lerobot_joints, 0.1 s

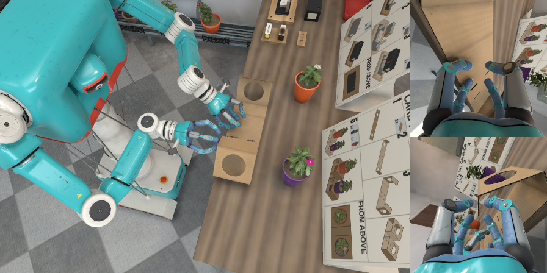R joints 37 24 -66 109 -47 -80 -73, 511 -84 110, 100 -1 0, 0 42 -91, 31, tips 0 -22 123, 22 0 123, 0 22 123, -22 0 123. L joints 44 20 -53 98 6 -73 -78, 552 45 27, 75 -17 -64, 60 59 54, 36, tips 0 25 123, 25 0 123, 0 -24 123, -25 0 123. Torso joints 430. Base. Camera 647 -459 883, -19 43 -88, 96 26 -8
{"right_j1.pos": 36.7, "right_j2.pos": 23.8, "right_j3.pos": -66.0, "right_j4.pos": 109.4, "right_j5.pos": -47.4, "right_j6.pos": -80.4, "right_j7.pos": -72.8, "right_grip.pos": 24, "right_thumb_x.pos": 0.0, "right_thumb_y.pos": -22.0, "right_thumb_z.pos": 123.3, "right_index_x.pos": 21.8, "right_index_y.pos": 0.0, "right_index_z.pos": 123.3, "right_middle_x.pos": 0.0, "right_middle_y.pos": 22.0, "right_middle_z.pos": 123.2, "right_ring_x.pos": -22.0, "right_ring_y.pos": 0.0, "right_ring_z.pos": 123.0, "left_j1.pos": 44.2, "left_j2.pos": 20.3, "left_j3.pos": -53.0, "left_j4.pos": 97.8, "left_j5.pos": 6.1, "left_j6.pos": -73.0, "left_j7.pos": -78.0, "left_grip.pos": 29, "left_thumb_x.pos": 0.0, "left_thumb_y.pos": 25.2, "left_thumb_z.pos": 123.4, "left_index_x.pos": 24.5, "left_index_y.pos": 0.0, "left_index_z.pos": 123.3, "left_middle_x.pos": 0.0, "left_middle_y.pos": -24.4, "left_middle_z.pos": 123.5, "left_ring_x.pos": -24.9, "left_ring_y.pos": 0.0, "left_ring_z.pos": 123.3, "t1.pos": 430.4, "forward.pos": 0.0, "left.pos": 0.0, "turn_left.pos": 0.0}

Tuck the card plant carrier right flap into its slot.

{"right_j1.pos": 38.1, "right_j2.pos": 24.1, "right_j3.pos": -65.8, "right_j4.pos": 107.8, "right_j5.pos": -46.0, "right_j6.pos": -79.6, "right_j7.pos": -71.9, "right_grip.pos": 25, "right_thumb_x.pos": 0.0, "right_thumb_y.pos": -22.7, "right_thumb_z.pos": 123.3, "right_index_x.pos": 22.0, "right_index_y.pos": 0.0, "right_index_z.pos": 123.3, "right_middle_x.pos": 0.0, "right_middle_y.pos": 22.1, "right_middle_z.pos": 123.2, "right_ring_x.pos": -22.1, "right_ring_y.pos": 0.0, "right_ring_z.pos": 122.9, "left_j1.pos": 43.9, "left_j2.pos": 20.2, "left_j3.pos": -53.2, "left_j4.pos": 97.3, "left_j5.pos": 5.8, "left_j6.pos": -72.7, "left_j7.pos": -77.8, "left_grip.pos": 32, "left_thumb_x.pos": 0.0, "left_thumb_y.pos": 25.6, "left_thumb_z.pos": 123.0, "left_index_x.pos": 31.5, "left_index_y.pos": 0.0, "left_index_z.pos": 125.3, "left_middle_x.pos": 0.0, "left_middle_y.pos": -27.7, "left_middle_z.pos": 124.8, "left_ring_x.pos": -25.0, "left_ring_y.pos": 0.0, "left_ring_z.pos": 123.3, "t1.pos": 430.2, "forward.pos": 0.0, "left.pos": 0.0, "turn_left.pos": 0.0}
